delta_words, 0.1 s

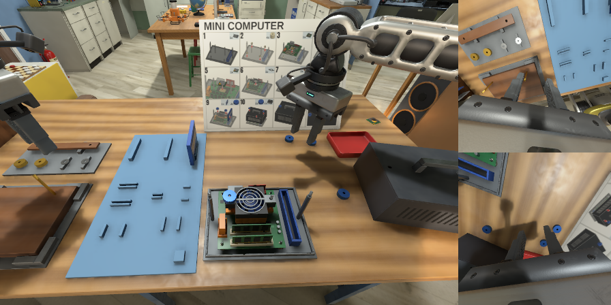R 176 290 361, 0 100 0, -58 0 82, 37. L -334 224 257, 0 100 0, 87 0 -49, 44. Base. Head -6 45. Camera 371, 0 70 71, 100 0 0

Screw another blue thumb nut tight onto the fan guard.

R right 26 down 13 away 24 ccw 25 tipright 1 L right 0
